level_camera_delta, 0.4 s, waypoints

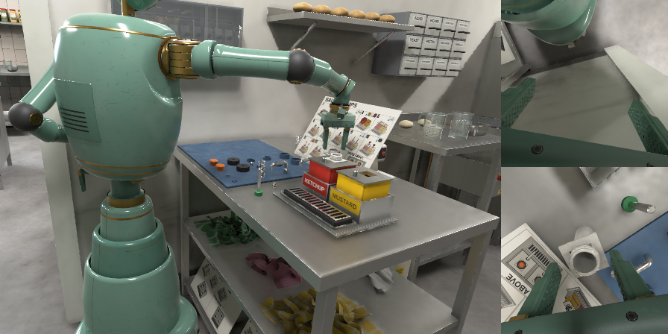R 321 302 1192, 0 100 0, -100 0 -8, 58. L -601 561 1296, -1 100 2, -100 -1 -1, 110. Base. Camera 1271, 2 32 95, 100 -5 0

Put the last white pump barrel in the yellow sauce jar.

R501516500500501500500 L500500500500500499500 B500500500
